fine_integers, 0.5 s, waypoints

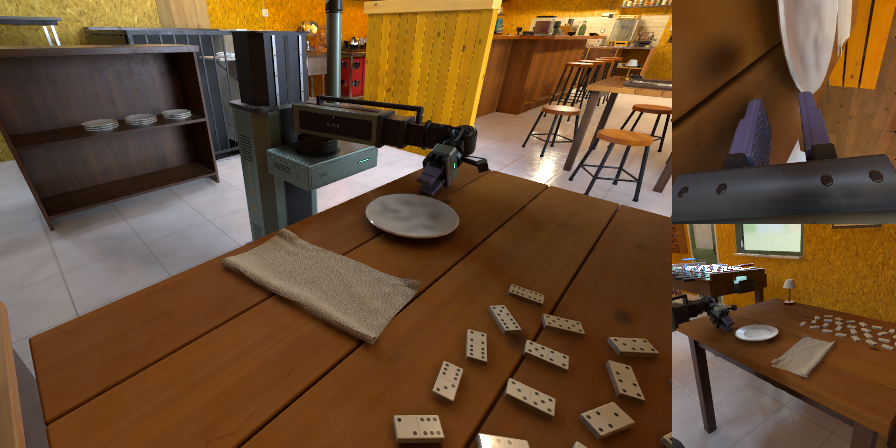R 522 -52 30, 2 -90 -44, 1 -44 90, 28. Camera 906 -750 359, -62 61 -50, 70 71 1
52228,-5158,3013,20234,224,106,2839

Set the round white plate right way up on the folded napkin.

55344,-9074,3083,20170,315,239,2839
